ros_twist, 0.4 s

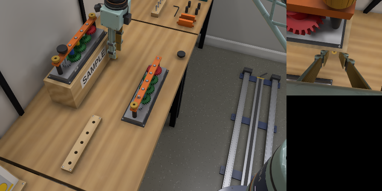R 822 -370 56, 10 0 -100, 0 -100 0, 46. Camera 379 448 878, 22 -58 -78, -94 -35 0

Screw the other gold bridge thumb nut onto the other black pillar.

twist: {linear: {x: 0.001, y: 0.001, z: -0.006}, angular: {x: 0.00, y: 0.00, z: 0.00}}
gripper: {position: 0.046}
